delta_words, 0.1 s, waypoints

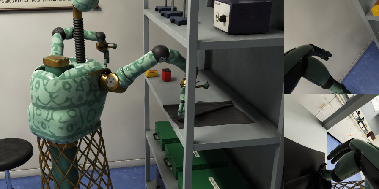R 168 623 1450, -15 99 -5, -34 -10 -94, 26, tips 13 20 105, 17 58 105, 3 58 105. L -212 547 2022, 0 100 0, -2 0 -100, 81, tips 13 10 103, 18 -89 104, 3 -89 105. Camera 665, 0 34 94, 100 1 0

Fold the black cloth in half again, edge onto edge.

R right 18 up 11 away 42 tipaway 2 ccw 13 tipright 1 open 1t500500500i500500500m500500500 L right 0 tipaway 0
